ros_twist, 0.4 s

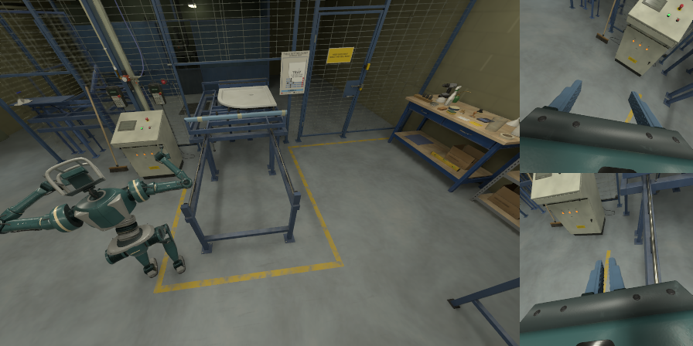R 366 -454 1076, 78 -12 -61, -18 -98 -3, 11. L 456 258 1084, 82 -1 -57, 0 -100 2, 85. Base. Camera -1183 -503 2012, 63 -39 -67, -55 -83 -3

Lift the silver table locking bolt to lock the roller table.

right_twist: {linear: {x: 0.000, y: 0.000, z: 0.000}, angular: {x: 0.00, y: 0.00, z: 0.00}}
right_gripper: {position: 0.011}
left_twist: {linear: {x: 0.000, y: 0.000, z: 0.000}, angular: {x: 0.00, y: 0.00, z: 0.00}}
left_gripper: {position: 0.085}
cmd_vel: {linear: {x: 0.263, y: -0.038}, angular: {z: -0.502}}
